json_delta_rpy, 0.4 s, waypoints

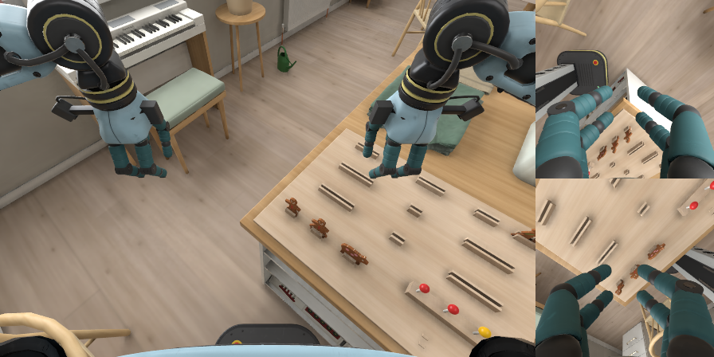R 397 -200 241, 0 0 -100, -100 0 0, 29, tips 19 -23 131, 19 23 131, -19 23 131, -19 -23 131. L 398 200 240, 0 0 -100, 100 0 0, 28, tips 19 22 131, 19 -22 131, -19 -22 131, -19 22 131. Base. Head 0 55. Camera 124 -1 580, 57 0 -82, 0 -100 0

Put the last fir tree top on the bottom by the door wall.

{"right": {"position": {"x": -0.3, "y": -0.8, "z": -0.1}, "grip": 0.27, "thumb": {"thumb_x": 0.0, "thumb_y": -0.5, "thumb_z": -0.1}, "index": {"index_x": 0.0, "index_y": 0.3, "index_z": 0.1}, "middle": {"middle_x": 0.0, "middle_y": 0.3, "middle_z": -0.7}, "ring": {"ring_x": 0.0, "ring_y": 0.1, "ring_z": 0.1}}, "left": {"position": {"x": -0.4, "y": -0.8, "z": 0.2}, "thumb": {"thumb_x": 0.0, "thumb_y": 0.7, "thumb_z": 0.5}, "index": {"index_x": 0.0, "index_y": 0.2, "index_z": -0.4}, "middle": {"middle_x": 0.0, "middle_y": -0.1, "middle_z": -0.1}, "ring": {"ring_x": 0.0, "ring_y": -0.3, "ring_z": -0.4}}, "base": {"forward": -51.5, "left": -33.0, "turn_left": -2.3}}
